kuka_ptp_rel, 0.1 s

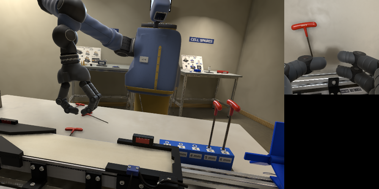R joints 114 29 -118 89 -64 27 58, 861 -132 850, -2 20 -98, -6 98 20, 18, tips 0 -21 159, 15 19 160, -15 19 160. Torso joints 499. Base. Camera 1396 182 1087, -95 -17 -25, -20 98 8

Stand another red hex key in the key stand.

PTP_REL {A1 0.31, A2 -0.53, A3 -1.32, A4 0.12, A5 -0.68, A6 -0.74, A7 -2.88}
GRIP(17.8)
